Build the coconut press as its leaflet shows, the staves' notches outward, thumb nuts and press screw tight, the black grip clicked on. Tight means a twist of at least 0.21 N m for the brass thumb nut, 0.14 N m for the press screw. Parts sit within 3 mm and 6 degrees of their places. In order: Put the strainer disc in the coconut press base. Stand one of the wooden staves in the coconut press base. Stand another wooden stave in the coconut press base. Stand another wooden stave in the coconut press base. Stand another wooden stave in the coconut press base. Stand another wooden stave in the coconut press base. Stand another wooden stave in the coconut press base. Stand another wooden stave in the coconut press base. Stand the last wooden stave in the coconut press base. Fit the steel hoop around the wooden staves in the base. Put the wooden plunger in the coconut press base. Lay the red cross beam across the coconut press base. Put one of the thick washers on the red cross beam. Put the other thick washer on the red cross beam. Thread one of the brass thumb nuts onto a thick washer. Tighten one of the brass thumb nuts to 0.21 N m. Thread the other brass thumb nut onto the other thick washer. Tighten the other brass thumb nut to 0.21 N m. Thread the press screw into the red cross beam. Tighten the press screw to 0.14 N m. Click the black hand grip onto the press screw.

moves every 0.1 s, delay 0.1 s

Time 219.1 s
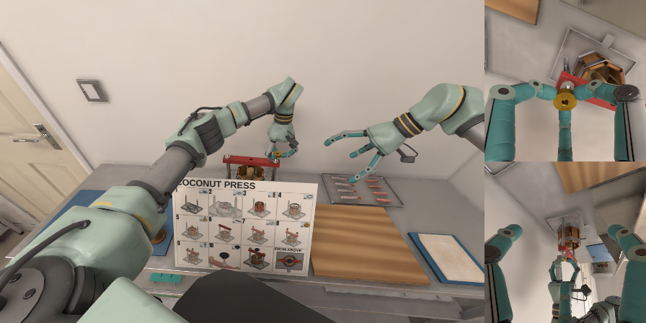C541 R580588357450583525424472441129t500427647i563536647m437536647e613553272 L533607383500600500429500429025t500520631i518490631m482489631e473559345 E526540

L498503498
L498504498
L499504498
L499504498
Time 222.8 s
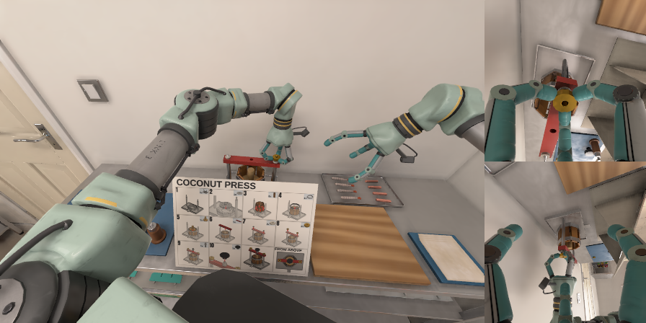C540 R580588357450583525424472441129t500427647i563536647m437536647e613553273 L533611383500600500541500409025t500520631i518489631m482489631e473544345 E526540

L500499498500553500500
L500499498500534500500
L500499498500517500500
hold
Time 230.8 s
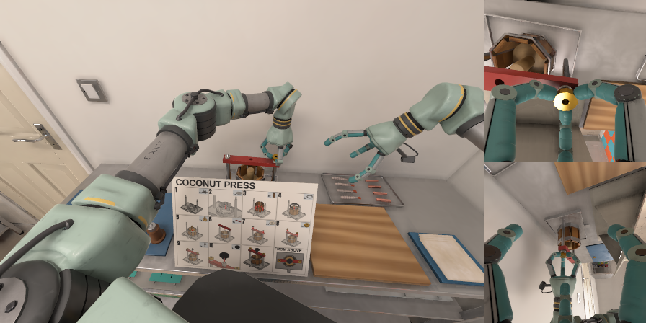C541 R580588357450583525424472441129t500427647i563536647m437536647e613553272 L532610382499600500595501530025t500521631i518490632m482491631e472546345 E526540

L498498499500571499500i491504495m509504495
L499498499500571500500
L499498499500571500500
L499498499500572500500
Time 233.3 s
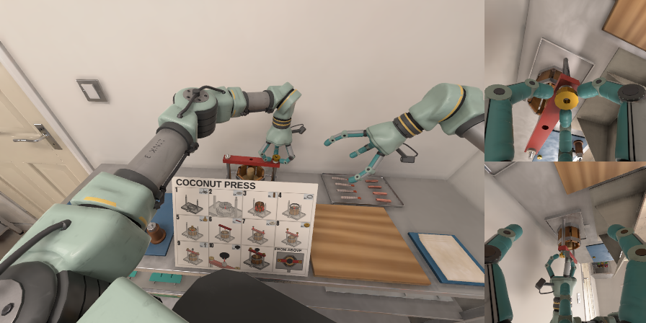C541 R580588357450583525424472441129t500427647i563536647m437536647e613553272 L532610382499600500586500449036t500526632i522486632m478487632e472545345 E526540

L499500498500428500500m499500500
L499499497500428500500
L499498497500429500500
L499498498501429500500
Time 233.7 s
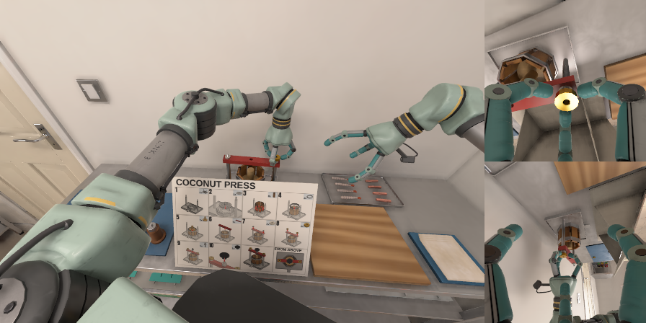C541 R580588357450583525424472441129t500427647i563536647m437536647e613553272 L532611382500600499595501532037t500526632i523487632m477487632e471546345 E526540

L500498498501429500500e503512500
L500499498500428500500
L500499498500428500500
L499499499500428500500
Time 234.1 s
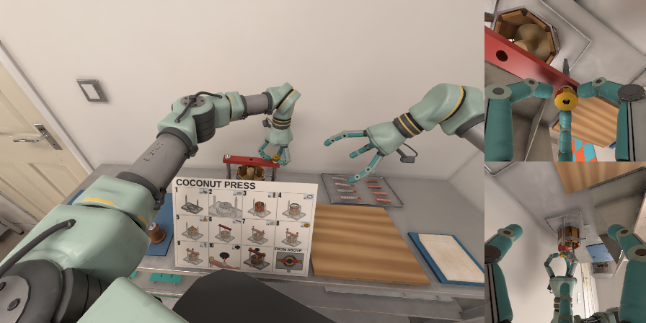C541 R580588357450583525424472441129t500427647i563536647m437536647e613553272 L532611382501600500537500593037t500526632i523487632m477487632e471550345 E526540

L500499498500428500500
L499498498500428500500
L500498498500429500500
L499499499500429500500
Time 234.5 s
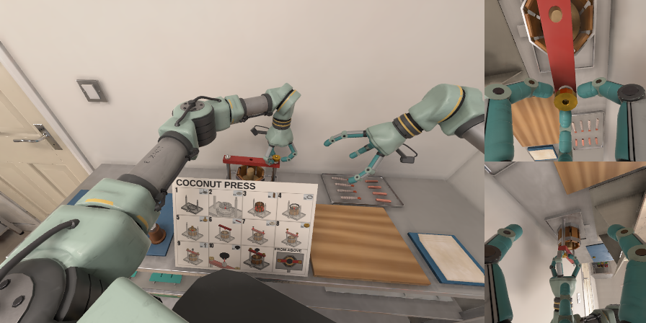C541 R580588357450583525424472441129t500427647i563536647m437536647e613553272 L532611382501600500453500588037t500526632i523487632m477487632e471552345 E526540

L500499499500429500500
L499499499500428500500
L499499498500428500500
L499499498500428500500
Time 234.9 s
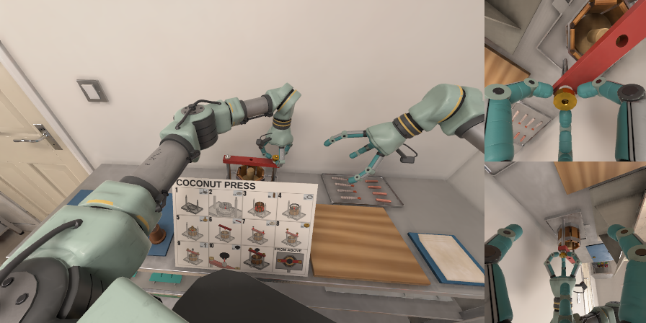C541 R580588357450583525424472441129t500427647i563536647m437536647e613553272 L532611383500600500403500522037t500526632i523487632m477487632e471555345 E526540

L499499499500430500500
L499498499500437500500
L499499499500448500500
L499498499500466500500
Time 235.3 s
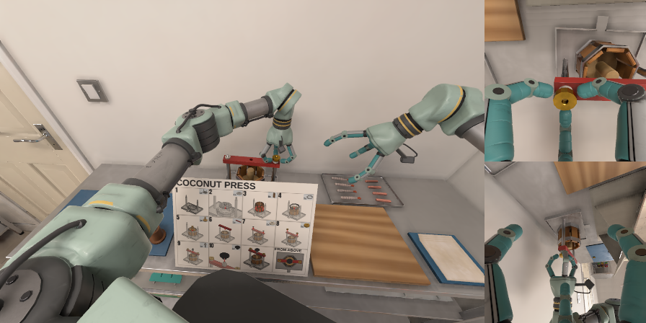C541 R580588357450583525424472441129t500427647i563536647m437536647e613553272 L532611383500600500417500445037t500526632i523487632m477487632e472557345 E526540

hold
hold
L499499498
hold
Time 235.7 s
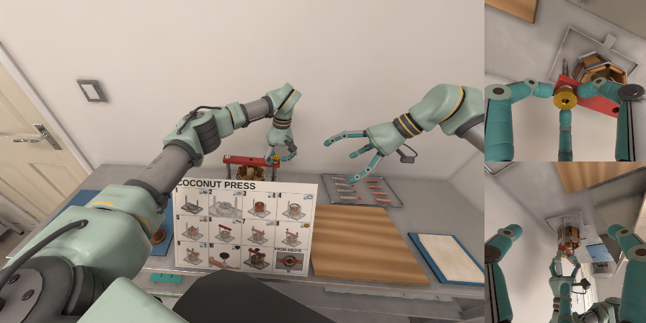C541 R580588357450583525424472441129t500427647i563536647m437536647e613553272 L532611383500600500431500428037t500526632i523487632m477487632e472558345 E526540

Lt500496500i497502500m504502500
L499499498501501500500t500495500i496503500
L499499499501504500500m504502500
L499499498500517500500t500502500i496502500m504502500
L499498498500532500500t500502500i499500500m502501500
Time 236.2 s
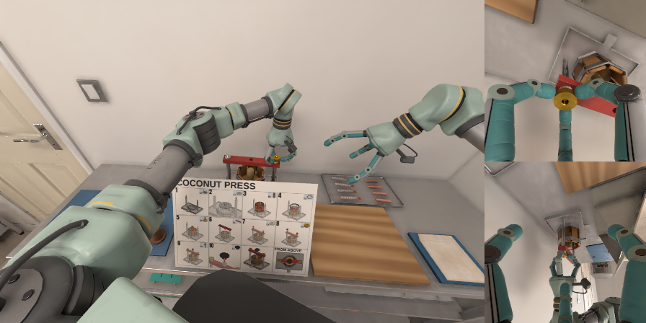C541 R580588357450583525424472441129t500427647i563536647m437536647e613554272 L532611383500600501426500432029t500523632i520489633m481489632e472558345 E526540

L499498498500549500500t500498499i496503498m503502498
L499499498500561499500t500494498i492505495m507504495
L499499497500568499500t500492496i490507493m510505493e504496500
L499499497500571500500
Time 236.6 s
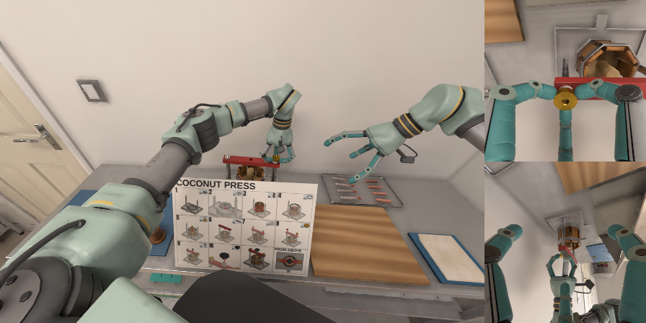C541 R580588357450583525424472441129t500427647i563536647m437536647e613554272 L532611383500600500402500482026t500522631i517489632m482491631e471555345 E526540

L499498498500572500500t500495497m509504495
L499498498500572500500
L498498498500572500500
L498498498500572500500
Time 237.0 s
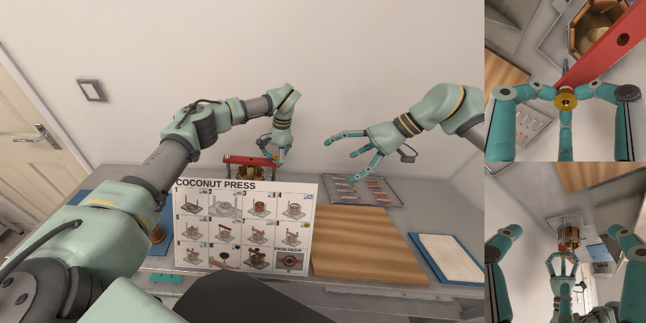C541 R580588357450583525424472441129t500427647i563536647m437536647e613553272 L532611382500600500422501563025t500521631i517489631m482491631e471552345 E526540

L498498498500572500500
L497498498500572500500
L497498498500572499500
L497498499500572499500
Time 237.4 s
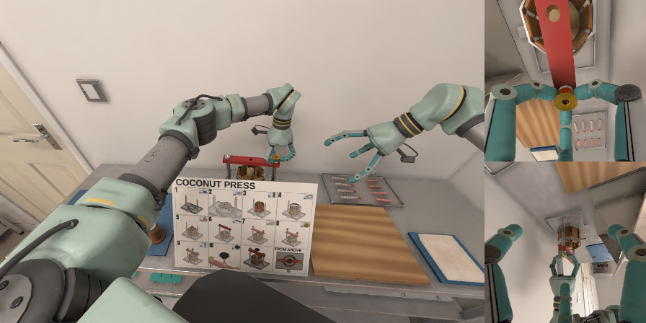C541 R580588357450583525424472441129t500427647i563536647m437536647e613553272 L532611382500600499497501600025t500522631i517489631m482491631e471549345 E526540

L498498499500572500500
L498498499500572500500
L498498499500572500500
L498498499500572500500
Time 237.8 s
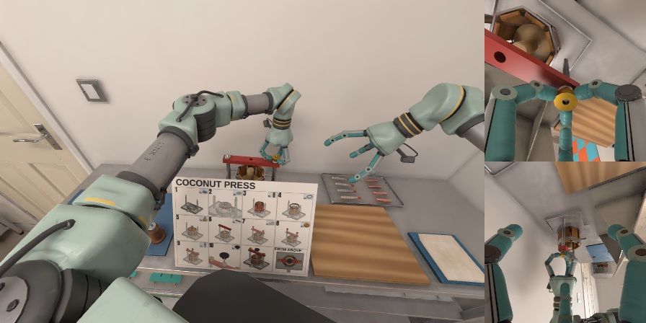C541 R580588357450583525424472441129t500427647i563536647m437536647e613553272 L532611382499600499574501567025t500522631i517490631m482491631e472547345 E526540

L499498499500572500500
L499498499500572499500
L499498499500572499500
L499498499500572499500
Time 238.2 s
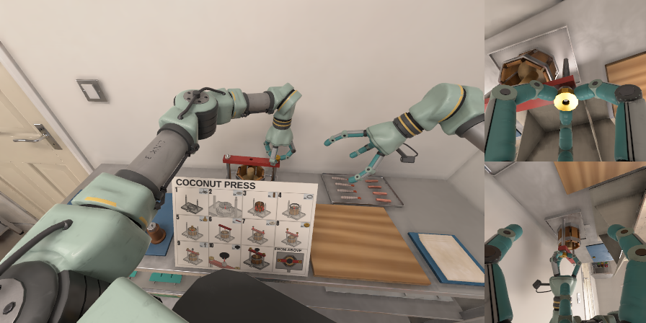C541 R580588357450583525424472441129t500427647i563536647m437536647e613553272 L532611382499600499599501487025t500522631i517490631m482491631e472545344 E526540

L499498499500572500500
L499498499500572500500e507503499
L499498498500572500500
L499498498500571500500
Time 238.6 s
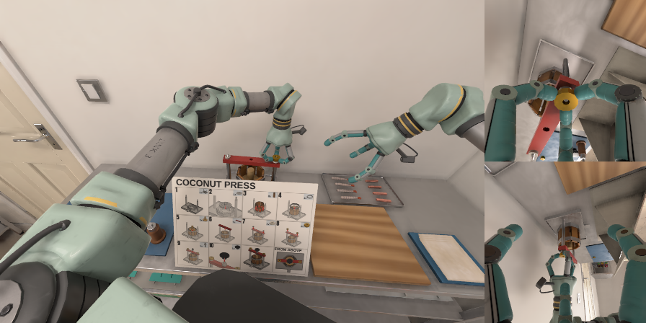C541 R580588357450583525424472441129t500427647i563536647m437536647e613553272 L532611383499600500554500416025t500522631i517490631m482491631e472544344 E526540

L499498498500564500500
L499498498500553500500
L499498497500534500500
Li493504496m507502496
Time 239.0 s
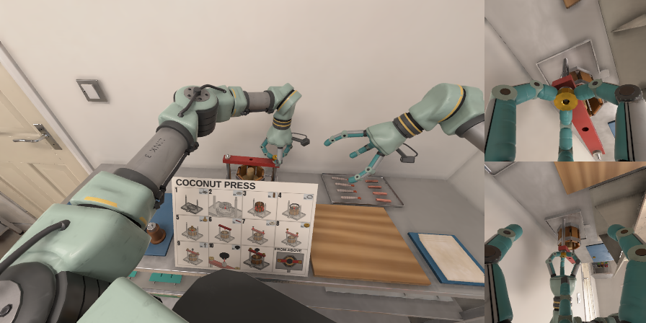C541 R580588357450583525424472441129t500427647i563536647m437536647e613553272 L532611383500600500484500401025t500522631i517490631m483491631e472543344 E526540

Lt500497498i495503497m506501497
Lt500496498
Lt500497498
hold
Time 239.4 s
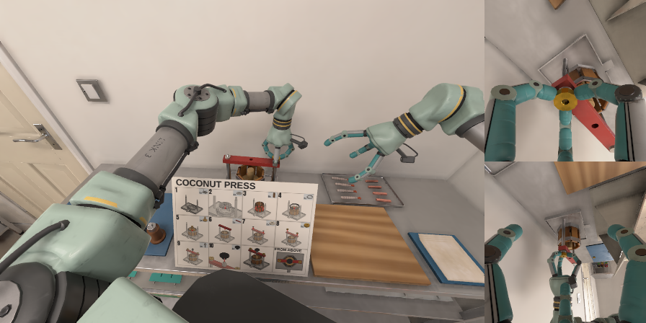C541 R580588357450583525424472441129t500427647i563536647m437536647e613553272 L532611382500600500476500403025t500522631i518489632m483490631e472543344 E526540

hold
L499498498500499500500t500498500i497502499m503501499
L499498498500496500500t500500501i499500500m501500500
L499499498500484499500t500502500i501499500m499499500
L499499498500469499500t500503499i502499499m498499499
L498499498500451500500t500503499i503498499m497499499
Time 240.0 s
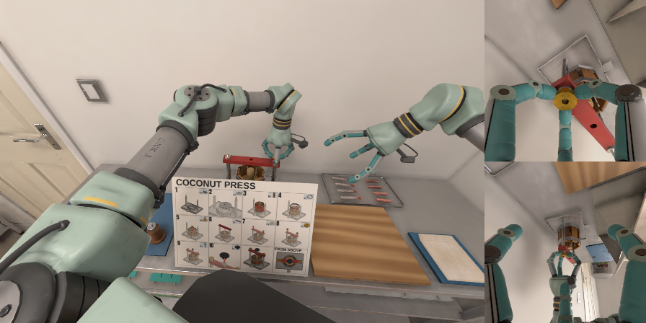C541 R580588357450583525424472441129t500427647i563536647m437536647e613553272 L532611383500600500486500401029t500523632i519488632m481489632e472543344 E526540

L498499498500439500500i502499500
L498498498501431500500
L499498498501429500500t500501501i501500501m498499501
L499498498500428500500i502500500
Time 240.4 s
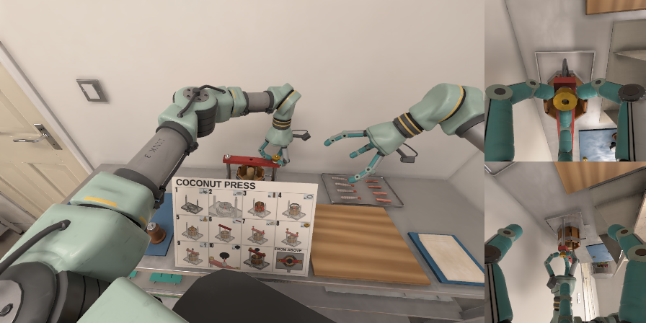C541 R580588357450583525424472441129t500427647i563536647m437536647e613553272 L532611382500600500555500416034t500526631i521487632m479488631e472544345 E526540

L499499498500428500500
L499499498500428500500t500500501i501500500m499499501
L498499498500428500500
L498499498500428500500
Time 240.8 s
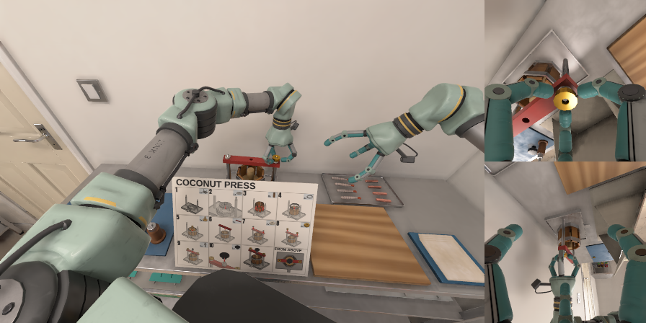C541 R580588357450583525424472441129t500427647i563536647m437536647e613553272 L532611382499600500599501488036t500526632i523487632m477487632e472545345 E526540

L499499498500428500500e505511500
L499498498500429500500
L499498498500429500500
L499498498500428500500
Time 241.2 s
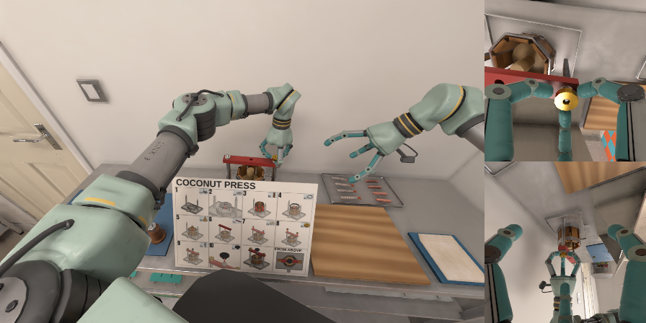C541 R580588357450583525424472441129t500427647i563536647m437536647e613553272 L532611382500600499574501567036t500526633i523487632m477487633e471548345 E526540

L500499498500428500500
L500499498500428500500
L500499498500428500500
L500499498500428501500
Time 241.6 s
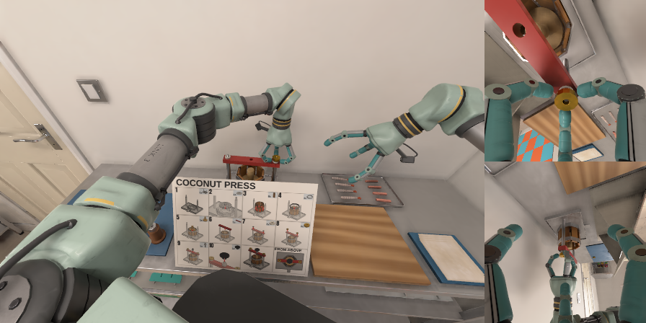C541 R580588357450583525424472441129t500427647i563536647m437536647e613553272 L532611382500600499497501600036t500526633i523487632m477487633e471550345 E526540

L500499498500428501500
L500499498500429500500
L500498499500429500500e506514499
L499499499500428500500
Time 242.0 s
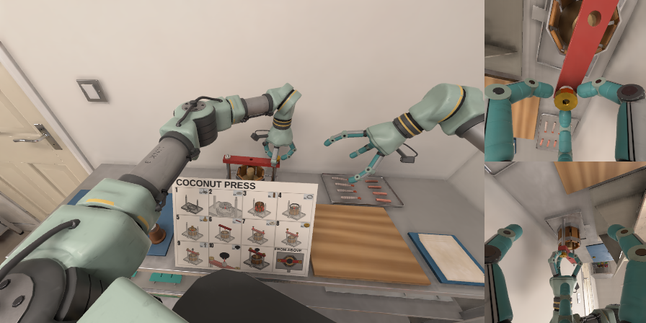C541 R580588357450583525424472441129t500427647i563536647m437536647e613553272 L532611382500600500422500562036t500526633i523487632m477487633e471553345 E526540

L499499499500428500500
L499500498500428500500
L499499499500430500500
L499499499500437500500
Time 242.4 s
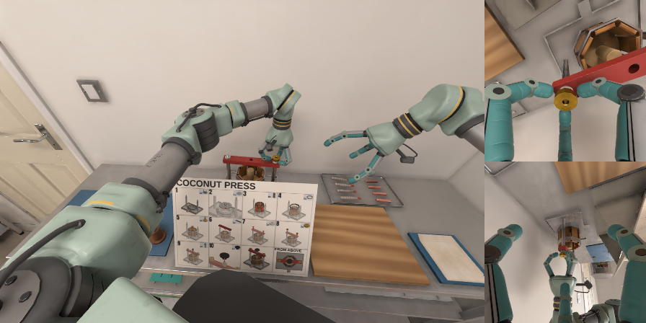C541 R580589357450583525424472441129t500427647i563536647m437536647e613554272 L532611382501600500402501481036t500526633i523487632m477487633e471557345 E526540

L499498499500447500500
L499498498500466500500
hold
hold
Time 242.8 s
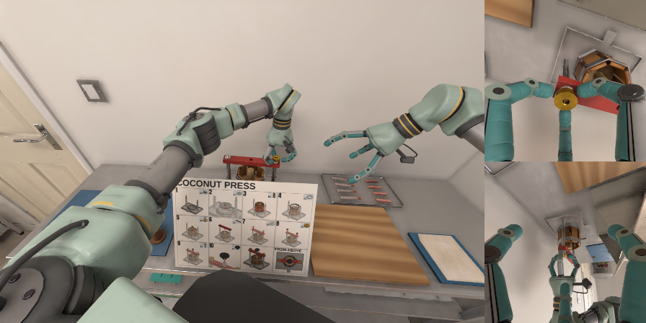C541 R580589357450583525424472441129t500427647i563536647m437536647e613554272 L532611382500600500429500429036t500526633i523487632m477487633e472559345 E526540

hold
hold
L499499499501501500500t500495500i496502500m504503500
L499499499501505500500
L499499499500517500500t500495500i496502500m504503500
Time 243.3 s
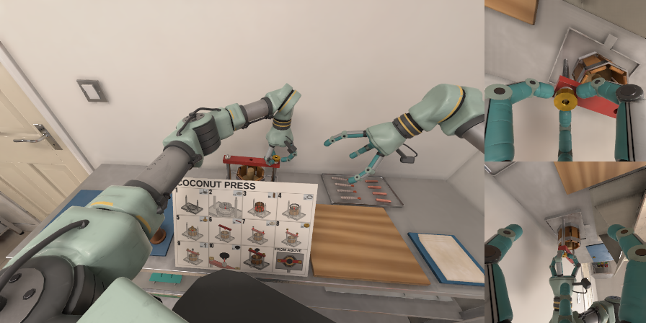C541 R580588357450583525424472441129t500427647i563536647m437536647e613554272 L532611383500600500427501431029t500522633i520489632m480489633e472559345 E526540

L499498499500531500500t500502500i496502500m505502500
L499498499500548500500t500501500i500501500m501500500
L499499498500561500500t500497498i496503498m505502497
L499499498500569500500t500494497i492505495m509504494
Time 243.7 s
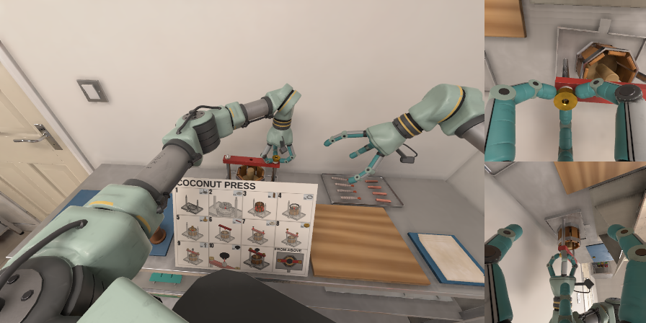C541 R580589357450583525424472441129t500427647i563536647m437536647e613554272 L532611383500600500402500483027t500523632i518489632m482490633e472557345 E526540

L499499497500571500500t500492496i490507493m511506493
L498498497500572500500t500493496m510505494
L498498497500572500500
L497498497500572500500
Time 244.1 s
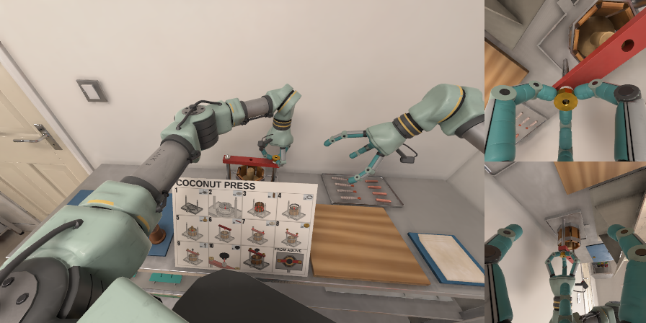C541 R580589357450583525424472441129t500427647i563536647m437536647e613554272 L532611382500600500423500564025t500522632i517489632m483491632e471553345 E526540

L497498497500571500500
L497498498500571499500
L497498498500572499500
L497497499500572500500
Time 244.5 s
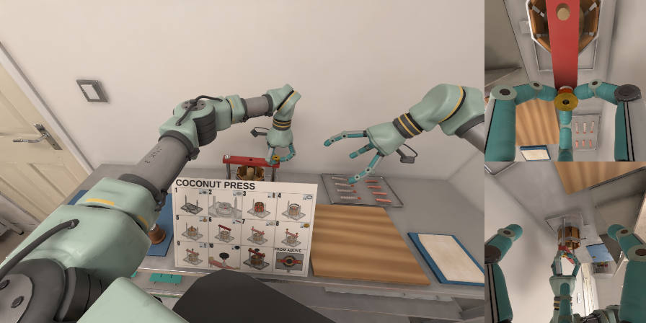C541 R579588357450583525424472441129t500427647i563536647m437536647e613553272 L532612382500600499487501599025t500522632i517489631m482491632e471550345 E526540

L497498499500572500500
L497498499500572500500
L497498500500572500500
L498498500500572500500e507499498
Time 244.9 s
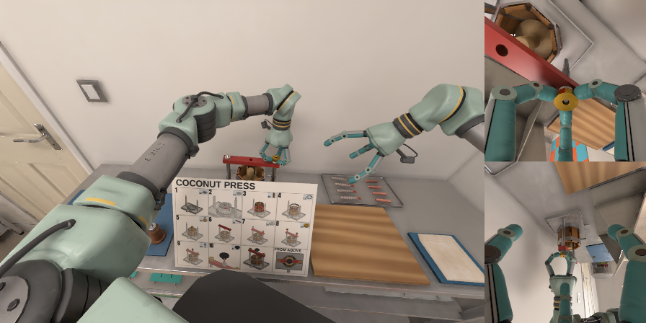C541 R580588357450583525424472441129t500427647i563536647m437536647e613554272 L532612382499600499567501574025t500522632i517489631m482491632e471548345 E526540

L498498500500571500500
L498498500500571499500
L499498500500572499500
L499498499500572499500i493508494m510504494
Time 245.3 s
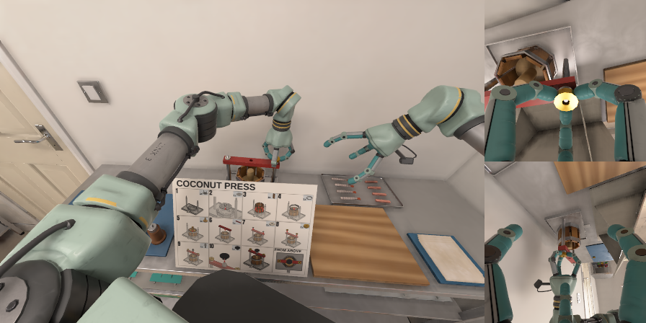C541 R580589357450583525424472441129t500427647i563536647m437536647e613554272 L532612382499600500600501497025t500522632i517489631m482491632e472547345 E526540

L500498499500572500500
L500497499500572500500
L500497499500572500500
L500498499500572500500
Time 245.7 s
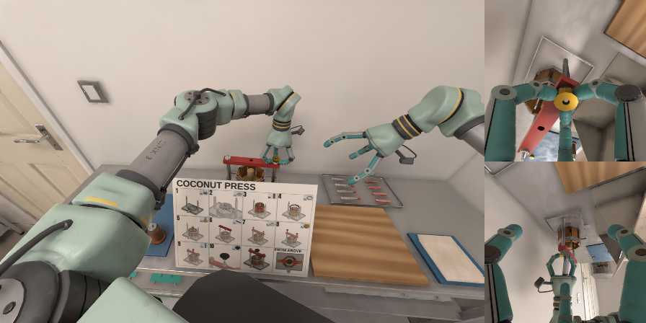C541 R580589357450583525424472441129t500427647i563536647m437536647e613554272 L532612383499600500563500422025t500522632i517489631m483491632e473545344 E526540

L500498498500570500500
L500498498500563500500
L500498498500553499500
L499498498500534500500
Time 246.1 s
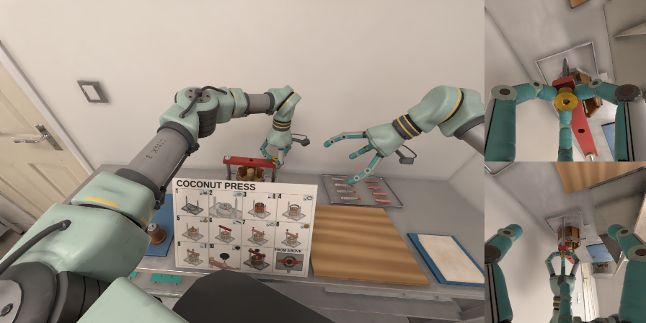C541 R580589357450583525424472441129t500427647i563536647m437536647e613554272 L532613383500600500490500400025t500522632i517489631m483491632e473544344 E526540

L499498498500517500500
hold
hold
hold
